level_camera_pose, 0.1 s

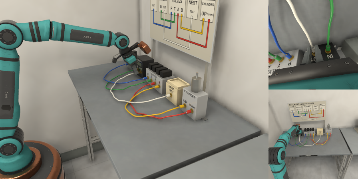R -9 509 1251, 36 92 16, -41 0 91, 13. Camera 558, -2 45 89, 100 4 0
R498627563536592516459500591013

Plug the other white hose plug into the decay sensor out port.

R500627564537591517459500591000
